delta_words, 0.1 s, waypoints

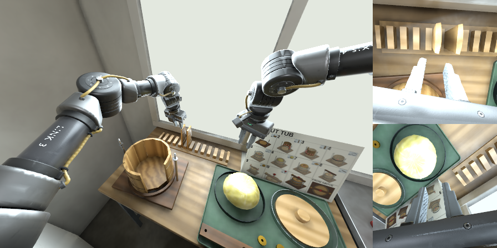R 234 367 344, 1 100 -1, -65 1 76, 25. L -45 459 568, 14 97 20, 84 -1 -54, 30. Base. Camera 682, 0 62 79, 100 0 0

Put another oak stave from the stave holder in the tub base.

R near 1 L right 22 down 12 away 35 tipaway 1 ccw 9 B500500500
